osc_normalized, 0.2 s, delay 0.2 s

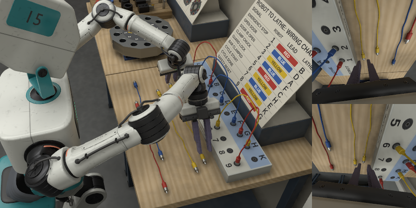R 543 -165 60, 3 -47 -88, 100 -4 6, 23. L 548 218 59, 6 46 -88, -100 -1 -8, 24. Base. Camera 184 -823 973, 20 69 -69, 96 -28 0

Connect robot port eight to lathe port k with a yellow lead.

[-0.001, -0.002, -0.007, 0.000, 0.000, 0.000, 0.63, 0.003, -0.002, -0.003, 0.000, 0.000, 0.000, 0.63, 0.000, 0.000, 0.000]
